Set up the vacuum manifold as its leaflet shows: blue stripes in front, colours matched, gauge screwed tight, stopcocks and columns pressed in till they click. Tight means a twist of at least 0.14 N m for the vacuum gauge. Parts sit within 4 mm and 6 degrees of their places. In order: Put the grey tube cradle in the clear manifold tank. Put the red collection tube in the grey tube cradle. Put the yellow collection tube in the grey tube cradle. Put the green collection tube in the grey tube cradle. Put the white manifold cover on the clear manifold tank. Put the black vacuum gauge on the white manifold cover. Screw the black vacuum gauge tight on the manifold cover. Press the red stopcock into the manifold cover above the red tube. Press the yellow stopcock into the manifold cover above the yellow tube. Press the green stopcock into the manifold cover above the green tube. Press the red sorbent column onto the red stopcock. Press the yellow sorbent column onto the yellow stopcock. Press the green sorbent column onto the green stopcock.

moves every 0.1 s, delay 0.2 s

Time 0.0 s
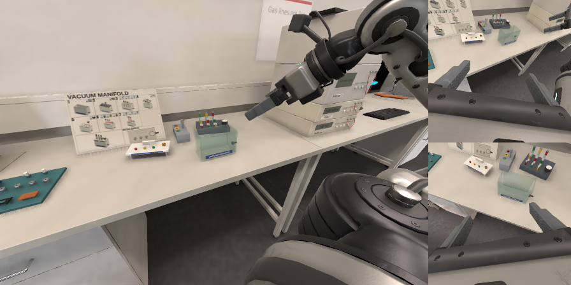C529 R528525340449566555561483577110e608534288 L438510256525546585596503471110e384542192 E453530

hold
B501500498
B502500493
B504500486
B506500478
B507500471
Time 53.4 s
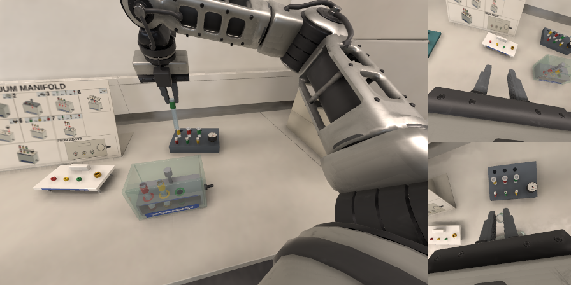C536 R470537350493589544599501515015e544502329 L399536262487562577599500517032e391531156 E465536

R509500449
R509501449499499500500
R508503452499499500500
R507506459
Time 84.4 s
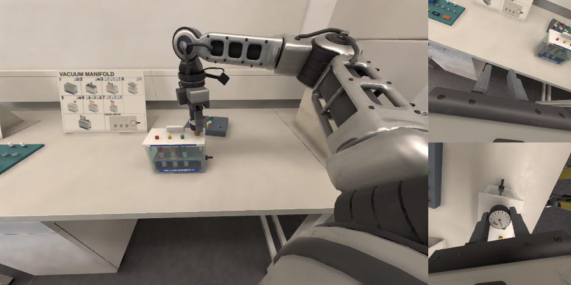C536 R486558349500600501534501406038e556510332 L399536262487562578599500517032e391531156 E465536

hold
R500500500500500500514
R500500500500500500512
R500500500501498499500
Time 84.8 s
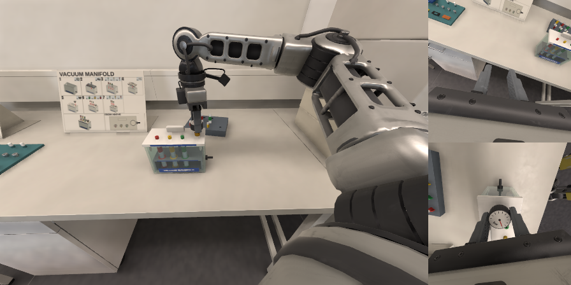C536 R486558349500600501528500404041e556510332 L399536262487562577599500517032e391531156 E465536

R500500500501481499500
R500500500500459500500
R501500500499447500500
R501500501499445499500e500503501
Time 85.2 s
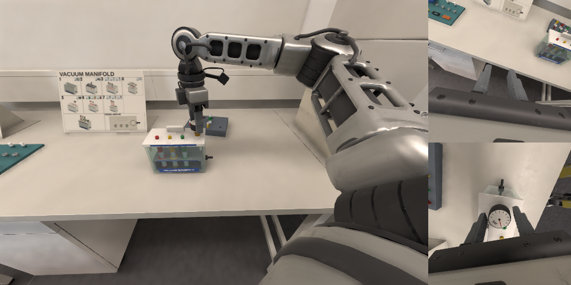C536 R486558349501600501546501411050e555510332 L399536262487562578599500517032e391531156 E465536

R500500501500444499500
R499500500500444499500
R500500499500444499500
R500500500499444500500
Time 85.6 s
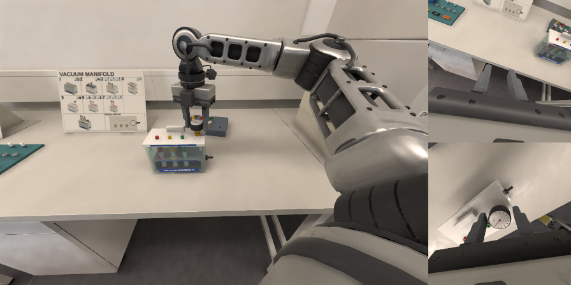C536 R486558349501600501596499473050e555512333 L399536262487562578599500517032e391531156 E465536

R500500500499444500500e501502500
R500500500500444499500
R500500500500444499500
R500500500499444500500
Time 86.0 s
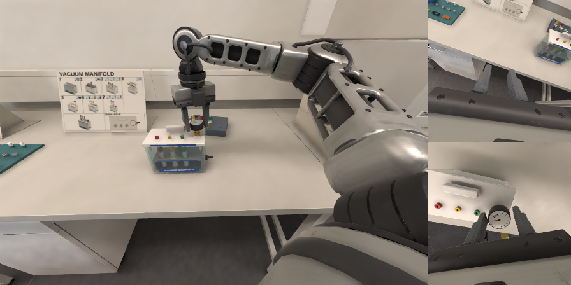C536 R486558349501600501585499553050e555514333 L399535262487562577599500517032e391531156 E465536

R500500500499444500500
R500500500500444500500
R500501500500444499500e500500500
R500500500500444499500
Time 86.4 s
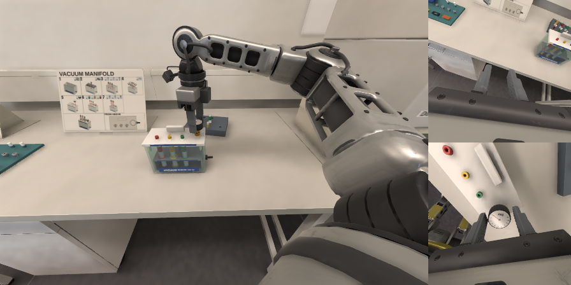C536 R486558349501600501517499598050e555516334 L399535262487562578599500517032e391531156 E465536

R500499500499444499500
R500500500499444499500
R500501500499445500500
R500500500500445500500
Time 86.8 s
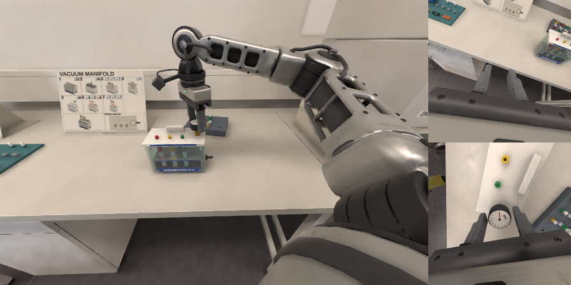C536 R486558349501600501439500579050e555517334 L399535262487562578599500517032e391531156 E465536

R500500500500444499500
R500500500500444499500e500500500
R500500500499444499500
R500500500499444499500
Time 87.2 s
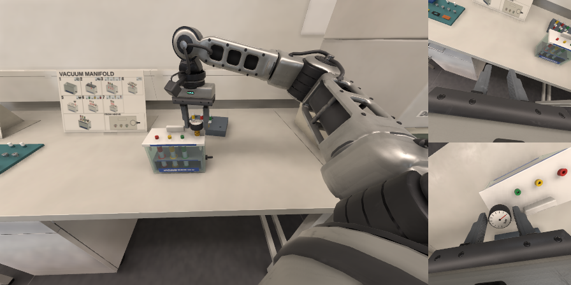C536 R486558349501600501400501508050e554519334 L399535262487562578599500517032e391531156 E465536

R500500500499444499500
R500500500500446500500
R500500500500463500500
R500500500500484500500
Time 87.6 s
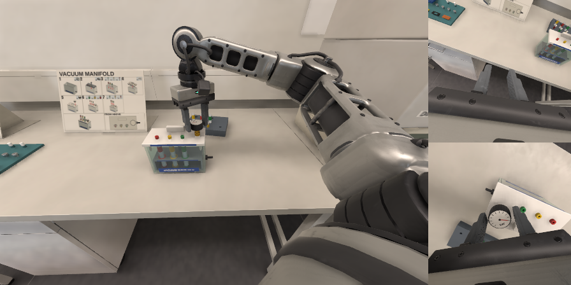C536 R486558349501600501427501432050e554520335 L399535262487562577599500517032e391531156 E465536

hold
hold
R500500500500501500483
hold
hold
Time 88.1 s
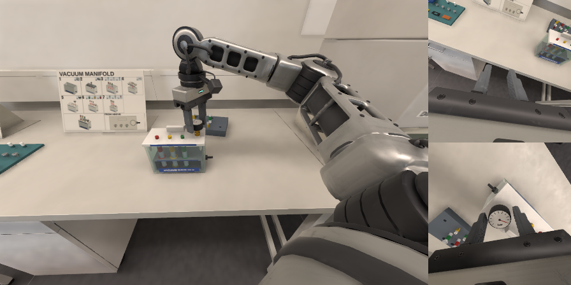C536 R486558349501600501445501417050e554521335 L399535262487562577599500517032e391531156 E465536

hold
hold
hold
R500500500500501500500
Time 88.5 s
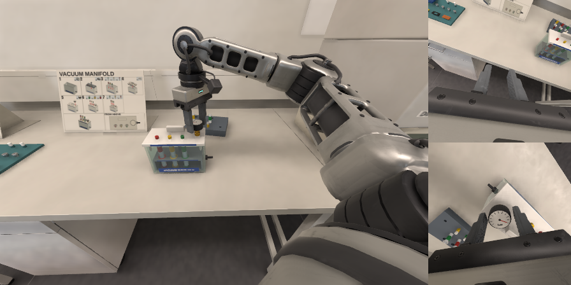C536 R486558349501600501444501417045e554521335 L399535262487562578599500517032e391531156 E465536

R500500500500519500500
R500500500500541500493e501495499
R500500500500553500504
R500500500501555501500
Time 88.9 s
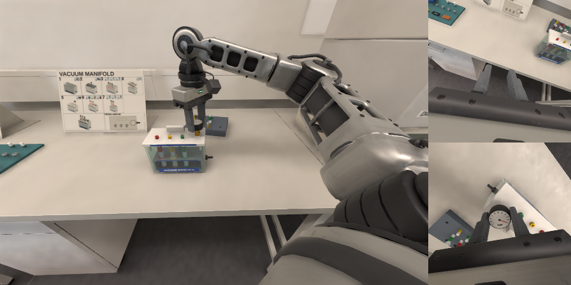C536 R486558349501600501436501423039e554521335 L399535262487562578599500517032e391531156 E465536

R500500500501556501500
R500500500501556501500
R500500500500556501500e500495499
R500500500501556501500
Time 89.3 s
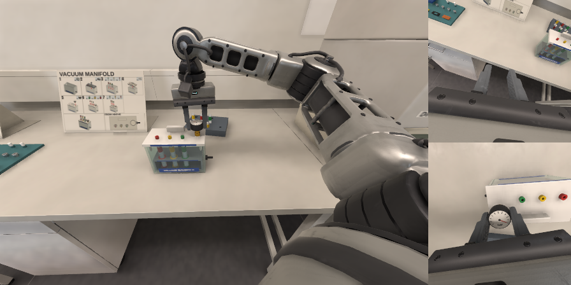C536 R486558349501600501400501493039e554520335 L399536262487562577599500517032e391531156 E465536

R500500500501556501500
R500500501501556501500
R500500501501556501500e501496499
R500500500501556501500
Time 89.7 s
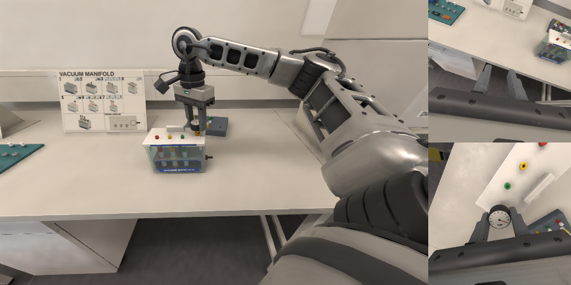C536 R486558349501600501428501569039e554518334 L399535262487562577599500517032e391531156 E465536

R500500500502556501500
R500501500502556501500e503494498
R500501501501556500500
R500501501501556500500
